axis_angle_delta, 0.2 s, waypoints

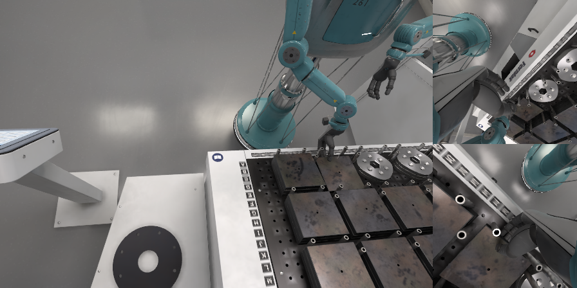R 497 -31 336, 92 0 -38, -38 0 -92, 20, tips 15 33 123, 21 69 125, 4 67 127. L 287 172 481, 94 -28 -19, 23 10 97, 32, tips 15 -23 124, 21 -70 125, 4 -71 125. Base. Camera 762 -599 1217, -36 12 -92, 8 99 10

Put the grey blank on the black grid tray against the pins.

right position: -0.5 -0.2 -0.4; rotation: -0.19 -0.96 -0.21 0.5; gripper: 1.7; thumb: 0.1 0.1 0.0; index: -0.1 0.1 0.0; middle: 0.0 -0.5 -0.3
left position: 0.0 0.0 0.1; thumb: 0.0 0.0 0.0; index: 0.0 0.0 0.0; middle: 0.0 -0.1 0.0
base: 0.0 0.0 0.0
